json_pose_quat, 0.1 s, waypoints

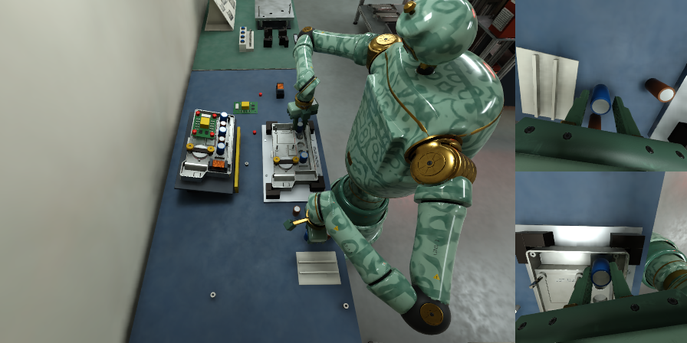R 335 -160 69, -1 0 -100, -97 -25 1, 28. L 342 296 41, 0 0 -100, 0 -100 0, 40. Base. Camera 504 557 819, 1 -55 -84, -100 0 -1
{"right": {"position": [0.335, -0.160, 0.069], "rotation": [0.003, 0.792, -0.610, -0.006], "gripper": 0.028}, "left": {"position": [0.342, 0.296, 0.041], "rotation": [0.001, 1.000, 0.001, -0.002], "gripper": 0.040}, "base": [0.000, 0.000, 0.000]}

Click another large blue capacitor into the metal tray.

{"right": {"position": [0.336, -0.160, 0.069], "rotation": [0.000, 0.792, -0.611, -0.006], "gripper": 0.018}, "left": {"position": [0.342, 0.296, 0.040], "rotation": [0.001, 1.000, 0.002, -0.001]}}
